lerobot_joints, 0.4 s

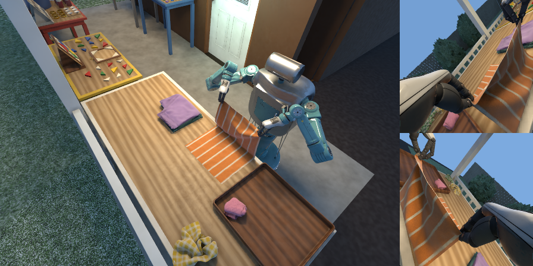R joints 77 34 -20 133 65 -112 37, 470 -164 1057, 18 9 -98, 87 45 20, 0, tips 14 41 124, 21 47 125, 5 43 122. L joints 87 52 -35 134 73 -96 45, 468 181 1059, 18 -8 -98, -89 40 -20, 0, tips 11 -45 123, 21 -51 126, 5 -56 124. Torso joints 191. Base. Camera 1242 539 1970, -41 -48 -77, -79 61 4
{"right_j1.pos": 77.1, "right_j2.pos": 33.9, "right_j3.pos": -20.1, "right_j4.pos": 133.3, "right_j5.pos": 64.8, "right_j6.pos": -112.4, "right_j7.pos": 37.2, "right_grip.pos": 0, "right_thumb_x.pos": 13.9, "right_thumb_y.pos": 40.5, "right_thumb_z.pos": 124.0, "right_index_x.pos": 20.6, "right_index_y.pos": 47.4, "right_index_z.pos": 124.7, "right_middle_x.pos": 4.9, "right_middle_y.pos": 42.6, "right_middle_z.pos": 121.9, "left_j1.pos": 87.3, "left_j2.pos": 51.6, "left_j3.pos": -34.7, "left_j4.pos": 134.3, "left_j5.pos": 73.2, "left_j6.pos": -96.3, "left_j7.pos": 45.2, "left_grip.pos": 0, "left_thumb_x.pos": 10.6, "left_thumb_y.pos": -44.7, "left_thumb_z.pos": 122.7, "left_index_x.pos": 21.1, "left_index_y.pos": -50.8, "left_index_z.pos": 125.6, "left_middle_x.pos": 4.8, "left_middle_y.pos": -55.7, "left_middle_z.pos": 124.1, "t1.pos": 190.5, "forward.pos": 0.0, "left.pos": 0.0, "turn_left.pos": 0.0}

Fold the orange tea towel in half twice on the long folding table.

{"right_j1.pos": 84.4, "right_j2.pos": 33.2, "right_j3.pos": -20.0, "right_j4.pos": 132.2, "right_j5.pos": 68.9, "right_j6.pos": -115.3, "right_j7.pos": 40.1, "right_grip.pos": 0, "right_thumb_x.pos": 18.1, "right_thumb_y.pos": 66.2, "right_thumb_z.pos": 112.1, "right_index_x.pos": 18.6, "right_index_y.pos": 31.1, "right_index_z.pos": 116.3, "right_middle_x.pos": 4.8, "right_middle_y.pos": 40.4, "right_middle_z.pos": 120.3, "left_j1.pos": 93.4, "left_j2.pos": 49.7, "left_j3.pos": -33.0, "left_j4.pos": 133.0, "left_j5.pos": 76.9, "left_j6.pos": -100.5, "left_j7.pos": 46.4, "left_grip.pos": 0, "left_thumb_x.pos": 18.1, "left_thumb_y.pos": -66.2, "left_thumb_z.pos": 112.8, "left_index_x.pos": 19.3, "left_index_y.pos": -33.3, "left_index_z.pos": 117.7, "left_middle_x.pos": 5.0, "left_middle_y.pos": -49.6, "left_middle_z.pos": 121.1, "t1.pos": 165.4, "forward.pos": 0.1, "left.pos": 0.0, "turn_left.pos": 0.0}
